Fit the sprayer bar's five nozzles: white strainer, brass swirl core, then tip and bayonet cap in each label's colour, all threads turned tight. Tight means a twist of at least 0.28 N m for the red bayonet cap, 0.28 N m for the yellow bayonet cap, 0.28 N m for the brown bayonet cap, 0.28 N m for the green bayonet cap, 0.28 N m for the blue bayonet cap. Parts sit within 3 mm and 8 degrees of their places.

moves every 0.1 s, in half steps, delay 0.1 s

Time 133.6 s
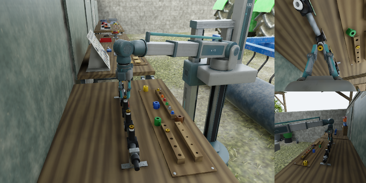C525 R481606466500600500597500475018e502553480

R500512500
R500510500
R500508500
hold
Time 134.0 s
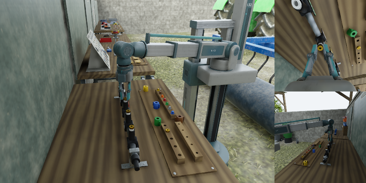C525 R481608466500600500597500475018e502554480

hold
hold
R500500500500500500513
hold
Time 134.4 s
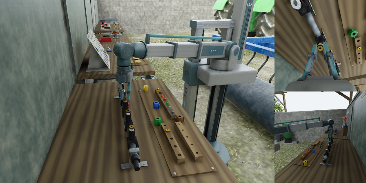C525 R481608466500600500597500475018e502555480

hold
hold
R502498499
R508484494
